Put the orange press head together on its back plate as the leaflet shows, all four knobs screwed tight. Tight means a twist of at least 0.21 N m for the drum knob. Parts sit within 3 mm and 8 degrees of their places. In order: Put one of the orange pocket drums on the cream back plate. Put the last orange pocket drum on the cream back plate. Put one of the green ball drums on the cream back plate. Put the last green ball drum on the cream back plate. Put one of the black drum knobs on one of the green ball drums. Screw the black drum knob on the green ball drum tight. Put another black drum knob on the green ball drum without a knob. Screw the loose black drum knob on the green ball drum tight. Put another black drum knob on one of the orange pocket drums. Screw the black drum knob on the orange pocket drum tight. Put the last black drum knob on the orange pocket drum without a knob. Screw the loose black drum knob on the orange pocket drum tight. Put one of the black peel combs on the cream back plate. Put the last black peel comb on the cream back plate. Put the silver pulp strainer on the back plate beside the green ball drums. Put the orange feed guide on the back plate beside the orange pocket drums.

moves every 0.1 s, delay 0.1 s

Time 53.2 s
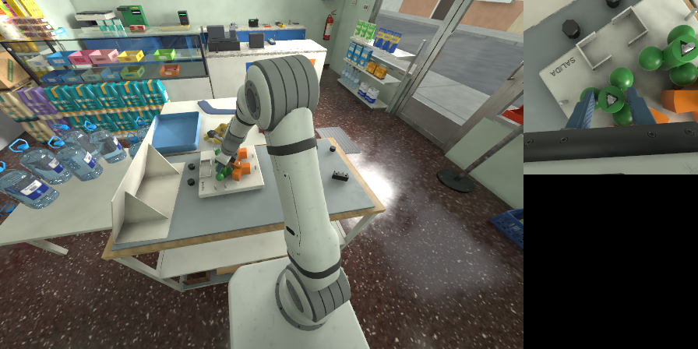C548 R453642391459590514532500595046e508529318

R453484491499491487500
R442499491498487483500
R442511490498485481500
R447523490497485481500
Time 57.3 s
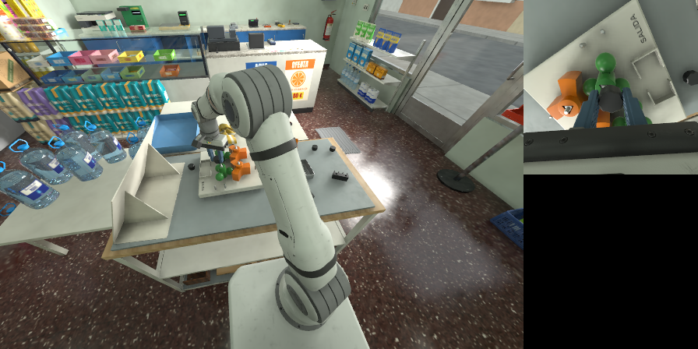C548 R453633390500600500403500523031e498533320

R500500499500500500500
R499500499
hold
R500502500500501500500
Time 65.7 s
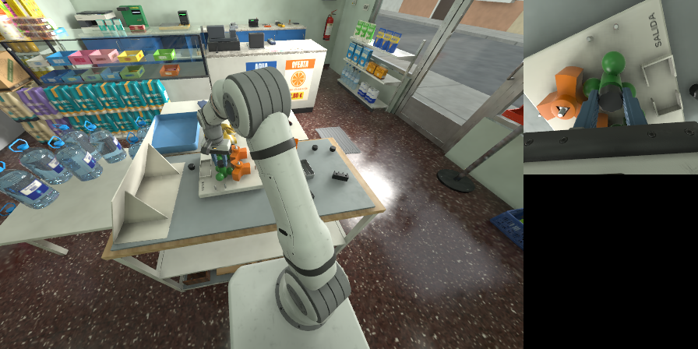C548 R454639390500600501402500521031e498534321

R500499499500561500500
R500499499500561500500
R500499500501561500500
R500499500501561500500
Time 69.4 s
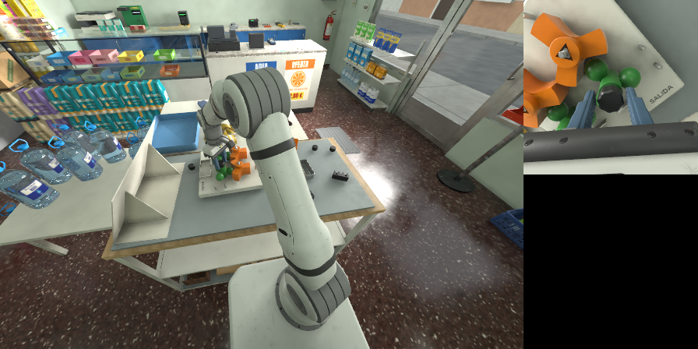C548 R454639390501600501460501408041e497535322

R500500500500439500500
R500500500499439500500
R500500500499439500500
R500500500499439500500
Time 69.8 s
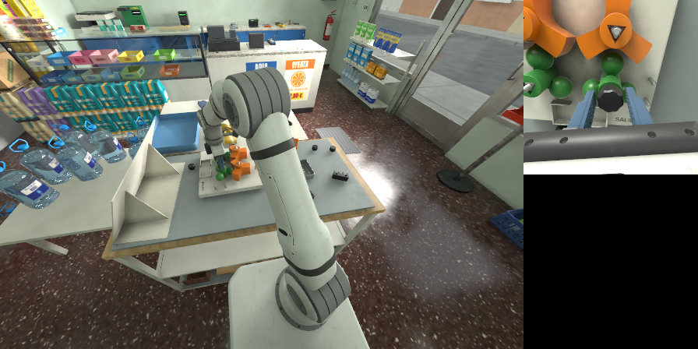C548 R454640391501600501546501411041e497535322

R500499500500439500500
R500499500500440500500
R500500500500440500500
R500500499499439500500
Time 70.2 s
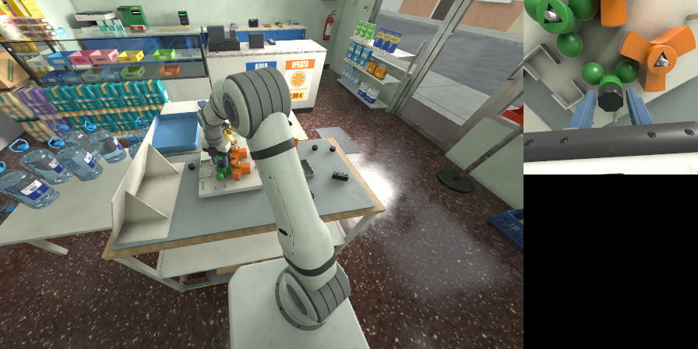C548 R454639391500600501598500479041e498534322

R500500499499439499500
R500500500500439499500
R500500500500439500500
R501499500500439500500
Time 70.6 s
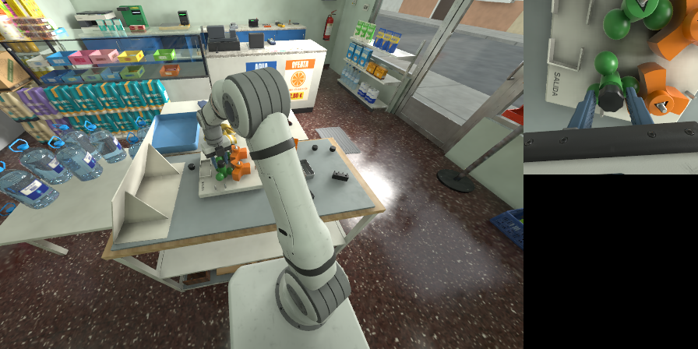C548 R454640390501600501577499563041e497535322

R501499500500439500500
R500500500499439500500
R500500500499439500500
R500500500500440500500
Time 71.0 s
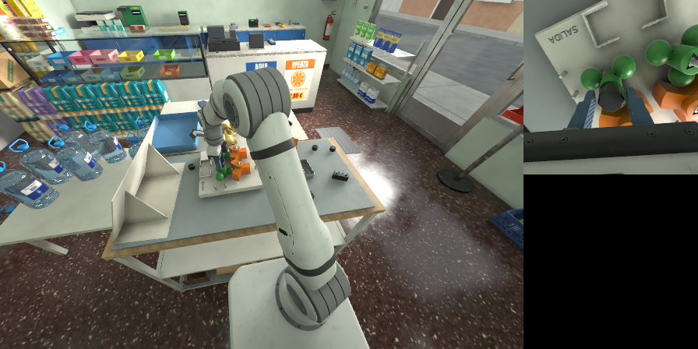C548 R454639390500600501499499600041e498535322

R500500500500440500500
R500500499500439500500
R500500500500439500500
R500499500500439500500
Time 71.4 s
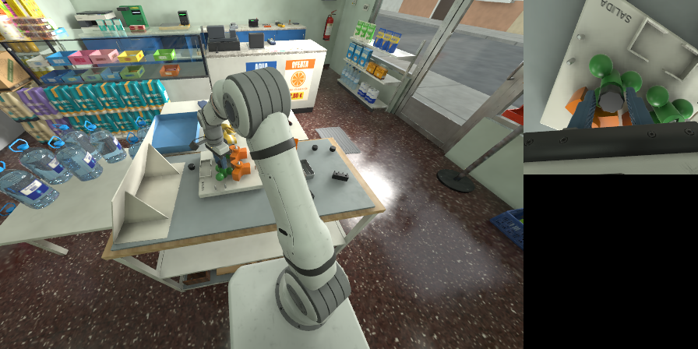C548 R455640390500600501422500562041e498535322

R500499500500448500500
R500500500500463500500
R500500500500479500477
R500500500500491500500
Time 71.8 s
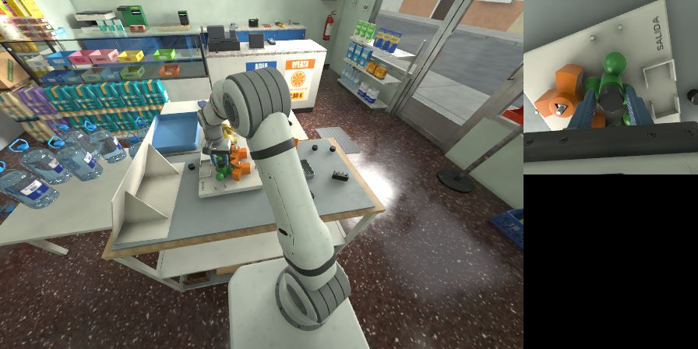C548 R454639391500600501400500501041e498535322

hold
hold
hold
hold
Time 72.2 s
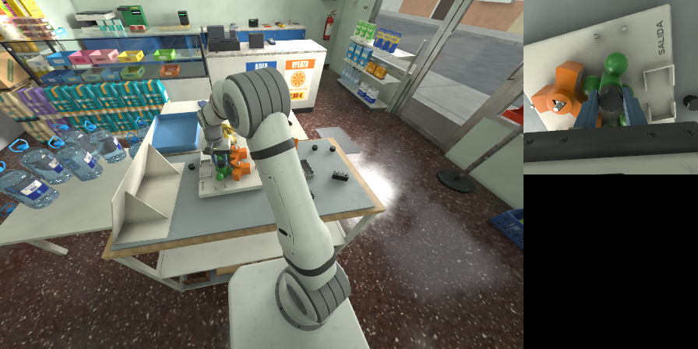C548 R454640391500600501400500497031e498535322

R500499500500514500500
R500500500500537500500
R500500500500554500500
R500500500501560500500
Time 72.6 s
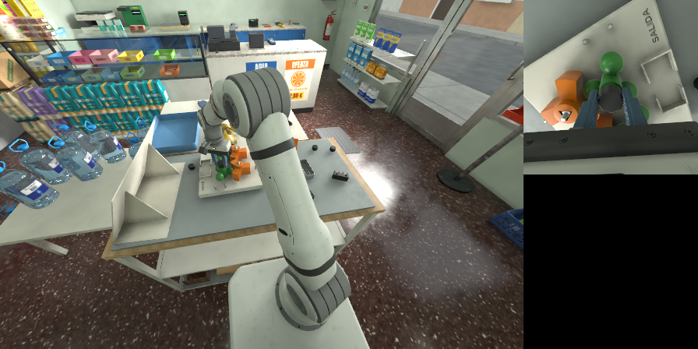C548 R454640391500600501405500531031e497535322

R500500500501561500500
R500500500500561500500
R500500500500561500500
R500500500501561500500
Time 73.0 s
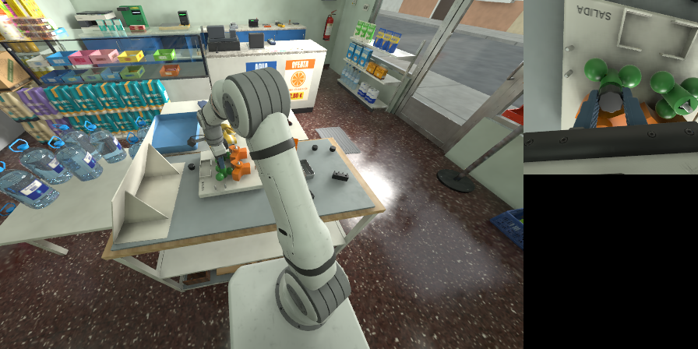C548 R454640391501600501464500593031e497535322

R500500500501561500500
R500500500501561500500
R500500500501561500500
R500500500501561500500
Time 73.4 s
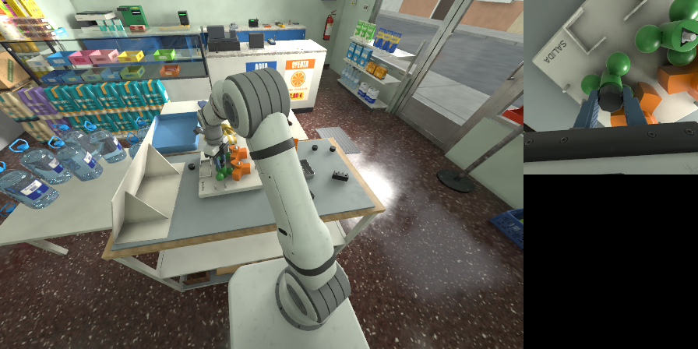C548 R454640390501600500550500586031e497535322

R500500500501561500500
R500500500501561500500
R500500500501561499500
R501500500501561499500
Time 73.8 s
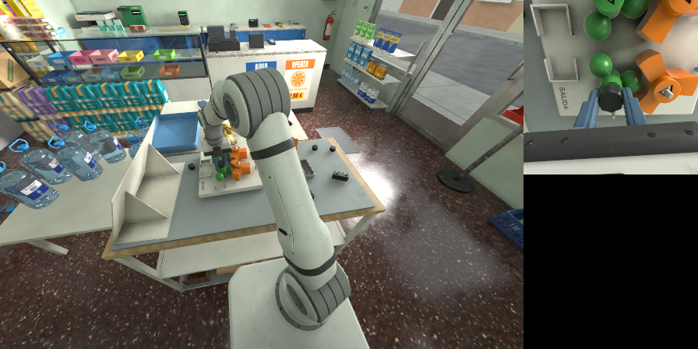C548 R454640391500600500599500515031e497535322

R501500500501561499500
R501500500501561499500
R501500500500561499500
R500500500500561500500
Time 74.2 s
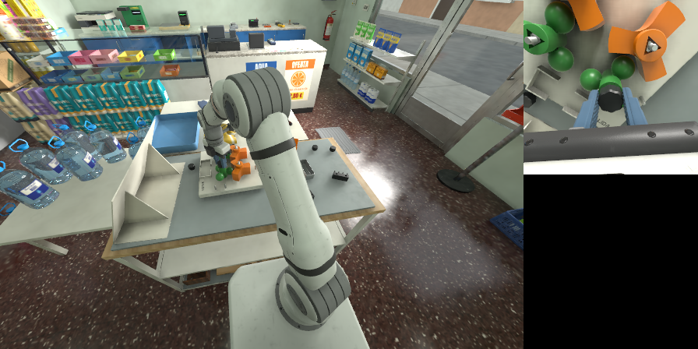C548 R454640391500600501574501433031e498535322

R500500500500548500500
R500500500500526500500
hold
hold
